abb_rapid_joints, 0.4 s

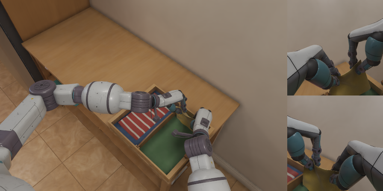R joints 89 41 -61 101 32 -47 58, 884 -62 162, 35 35 -87, 90 13 42, 0, tips 22 39 153, 29 58 153, 7 60 154. L joints 96 39 -71 102 28 -48 69, 880 18 161, 36 -34 -87, -90 12 -42, 0, tips 19 -45 155, 31 -62 154, 6 -62 155. Torso joints 406. Base. Camera 321 -280 1114, 41 42 -81, 70 -71 -1
T_ROB_R: MoveAbsJ [89.1,40.9,-61.3,101.4,32.2,-46.8,58.1], vmax, fine, tool0;
T_ROB_R: g_MoveTo 0.0;
T_ROB_R: Set_thumb [22.0,39.3,152.8];
T_ROB_R: Set_index [29.2,58.3,153.4];
T_ROB_R: Set_middle [7.3,60.1,154.4];
T_ROB_L: MoveAbsJ [96.1,38.9,-71.4,101.5,27.7,-48.0,68.7], vmax, fine, tool0;
T_ROB_L: g_MoveTo 0.0;
T_ROB_L: Set_thumb [19.3,-45.3,154.7];
T_ROB_L: Set_index [30.7,-61.6,154.5];
T_ROB_L: Set_middle [6.2,-62.5,154.5];
Set_torso [405.7];
Set_base [0.0,0.0,0.0];

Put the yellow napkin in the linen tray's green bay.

T_ROB_R: MoveAbsJ [84.6,41.4,-60.2,103.4,24.7,-44.3,60.6], vmax, fine, tool0;
T_ROB_R: Set_thumb [24.9,69.6,141.8];
T_ROB_R: Set_index [28.4,40.7,145.5];
T_ROB_R: Set_middle [7.2,50.2,149.7];
T_ROB_L: MoveAbsJ [92.4,39.5,-71.0,103.3,20.1,-46.1,72.2], vmax, fine, tool0;
T_ROB_L: Set_thumb [22.3,-62.9,149.7];
T_ROB_L: Set_index [29.4,-52.5,151.5];
T_ROB_L: Set_middle [6.1,-58.4,152.5];
Set_base [0.0,0.1,0.0];
